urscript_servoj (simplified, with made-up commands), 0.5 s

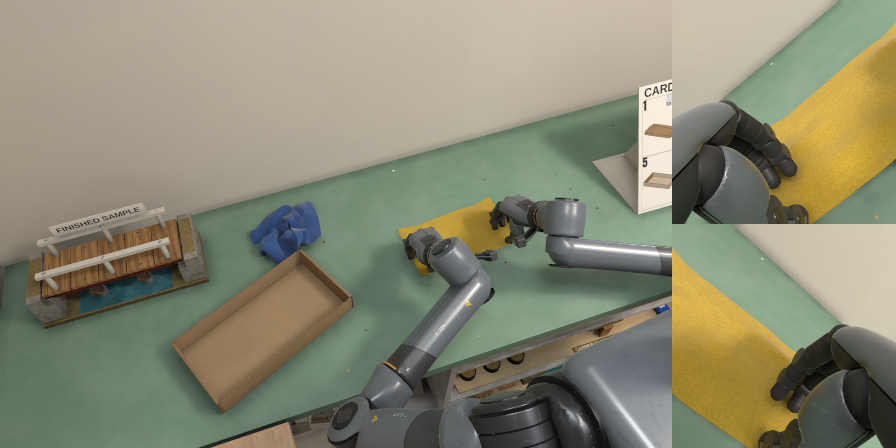R joints 23 48 -48 122 9 -74 65, 546 -135 20, 12 0 -99, 99 0 12, 27, tips 17 25 124, 26 69 125, 6 69 124, -15 70 121. L joints 28 38 -52 117 6 -76 63, 550 64 19, 13 -2 -99, -99 8 -13, 25, tips 17 -27 123, 26 -69 124, 6 -69 124, -15 -69 121. Torso joints 651. Camera -50 464 1027, 60 -19 -77, -38 -92 -7
right: servoj([0.3948, 0.8418, -0.8345, 2.1257, 0.1649, -1.2937, 1.1386])
right: rq_move(183)
right: set_thumb([0.017, 0.025, 0.124])
right: set_index([0.026, 0.069, 0.125])
right: set_middle([0.006, 0.069, 0.124])
right: set_ring([-0.015, 0.070, 0.121])
left: servoj([0.4804, 0.6632, -0.9147, 2.0394, 0.1116, -1.3328, 1.1009])
left: rq_move(189)
left: set_thumb([0.017, -0.027, 0.123])
left: set_index([0.026, -0.069, 0.124])
left: set_middle([0.006, -0.069, 0.124])
left: set_ring([-0.015, -0.069, 0.121])
set_torso([0.651])

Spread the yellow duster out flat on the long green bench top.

right: servoj([0.3932, 0.8424, -0.8343, 2.1261, 0.1728, -1.2973, 1.1364])
right: rq_move(185)
right: set_thumb([0.017, 0.026, 0.123])
right: set_index([0.026, 0.065, 0.124])
right: set_middle([0.006, 0.065, 0.124])
right: set_ring([-0.015, 0.066, 0.121])
left: servoj([0.4798, 0.6616, -0.9202, 2.0408, 0.1134, -1.3447, 1.0990])
left: rq_move(184)
left: set_thumb([0.017, -0.026, 0.124])
left: set_index([0.026, -0.066, 0.124])
left: set_middle([0.006, -0.065, 0.124])
left: set_ring([-0.015, -0.065, 0.121])
